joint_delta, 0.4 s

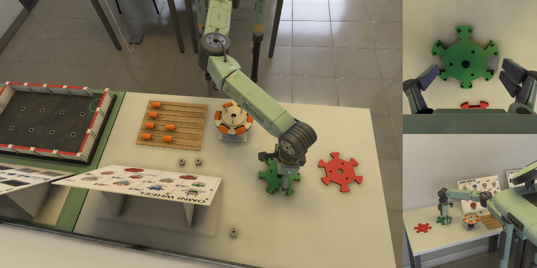R joints 4 97 -100 54 -78 86 135, 847 260 18, 0 0 -100, -100 -7 0, 120. Torso joints 614. Base. Camera 1153 135 838, -45 -18 -88, -17 98 -12

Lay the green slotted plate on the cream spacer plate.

R504488494506494487501500
